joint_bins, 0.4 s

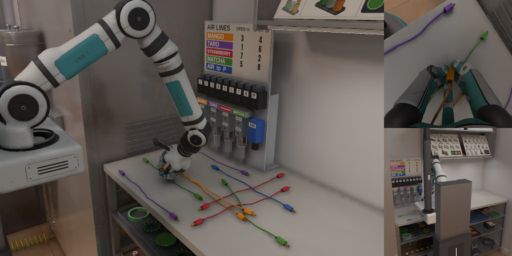R joints 11 50 106 47 54 -45, 506 67 32, -16 63 -76, 98 0 -21, 6, tips 0 -9 148, 20 -5 152, 6 10 147, -7 10 148, -9 -2 147. Torso joints 764. Base. Camera -84 -932 594, 55 77 -32, 81 -58 0

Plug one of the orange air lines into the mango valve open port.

128 128 128 128 128 128 0 128 125 129 128 128 128 128 128 128 128 128 128 128 128 128 128 128 128 128
